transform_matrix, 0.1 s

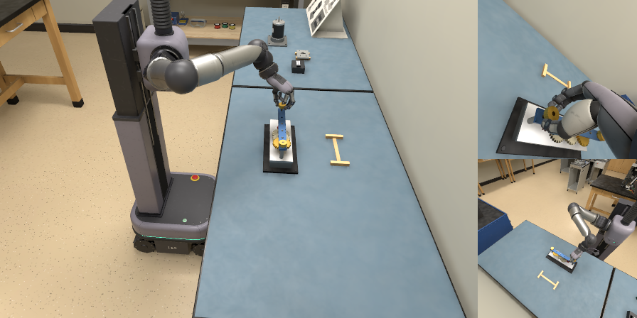R 481 -192 112, 0 0 -100, 91 -41 0, 19, tips 12 22 104, 20 53 106, 5 54 105, -8 36 47. Base. Camera 412 -1222 770, -6 75 -66, 100 8 0
matrix: 0.408 0.913 0.002 0.481 0.913 -0.408 0.001 -0.192 0.002 0.002 -1.000 0.112; gripper: 0.019; thumb: 0.012 0.022 0.104; index: 0.020 0.053 0.106; middle: 0.005 0.054 0.105; ring: -0.008 0.036 0.047
base: 0.000 0.000 0.000

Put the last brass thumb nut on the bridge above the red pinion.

matrix: 0.408 0.913 0.002 0.480 0.913 -0.408 0.001 -0.192 0.002 0.001 -1.000 0.107; gripper: 0.003; thumb: 0.013 0.032 0.102; index: 0.019 0.047 0.104; middle: 0.005 0.051 0.104; ring: -0.008 0.035 0.048
